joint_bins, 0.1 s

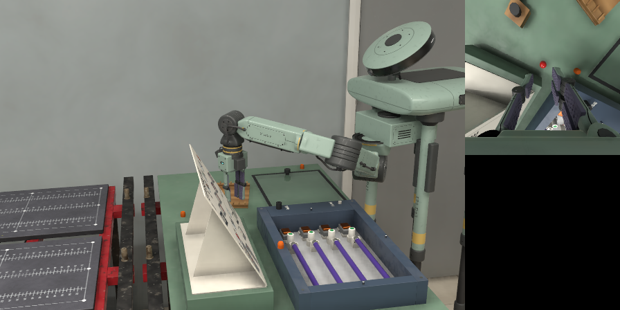R joints -44 113 81 92 66 98 27, 731 -51 940, -1 0 -100, -98 -22 1, 34. Torso joints 555. Base. Camera 1448 1579 1675, -38 -87 -32, -91 41 -2

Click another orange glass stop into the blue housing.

145 128 135 114 130 127 118 73 128 128 128 128
